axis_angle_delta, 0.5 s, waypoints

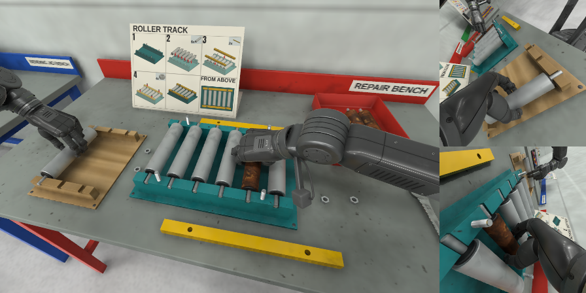R 521 16 52, 50 -1 -87, 2 100 0, 37, tips 15 20 124, 24 72 126, 6 72 125, -10 40 66, -21 39 59. L 487 550 31, 0 0 -100, 2 100 0, 38, tips 15 -18 124, 24 -70 126, 6 -71 126, -10 -40 66, -21 -39 59. Base. Camera 161 20 459, 69 16 -71, 20 -98 -3

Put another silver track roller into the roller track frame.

right position: 0.0 0.0 0.0; rotation: -0.97 0.25 0.07 0.2; gripper: 1.9; thumb: 0.3 3.0 -0.8; index: -0.2 -1.5 -0.4; middle: 0.0 -1.5 -0.5; ring: 0.0 0.0 -0.5; little: 0.0 0.0 -0.3
left position: 0.0 0.1 0.0; gripper: 1.8; thumb: 0.3 -3.1 -0.8; index: -0.2 1.9 -0.6; middle: -0.1 1.6 -0.6; ring: 0.0 0.0 -0.3; little: 0.1 0.0 -0.3
base: 0.0 0.0 0.0
